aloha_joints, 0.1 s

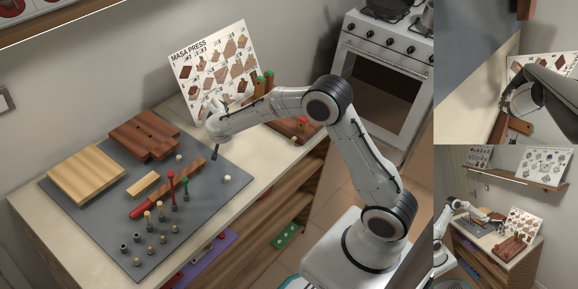R joints -9 35 100 -104 52 42, 739 -100 29, 0 -81 -59, 100 5 -7, 2, tips 21 51 176, 22 83 178, 9 64 89, -14 61 79, -31 60 72. Torso joints 480. Base. Camera -51 762 1070, 50 -50 -71, -70 -71 1
[-0.160, 0.618, 1.746, -1.807, 0.910, 0.734, 0.01, 0.021, 0.051, 0.176, 0.022, 0.083, 0.178, 0.009, 0.064, 0.089, -0.014, 0.061, 0.079, -0.031, 0.060, 0.072, 0.480, 0.000, 0.000, 0.000]

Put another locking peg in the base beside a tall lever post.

[-0.144, 0.614, 1.753, -1.820, 0.897, 0.743, 0.00, 0.025, 0.074, 0.168, 0.026, 0.060, 0.169, 0.009, 0.064, 0.089, -0.015, 0.061, 0.079, -0.031, 0.059, 0.073, 0.480, 0.000, 0.000, 0.000]
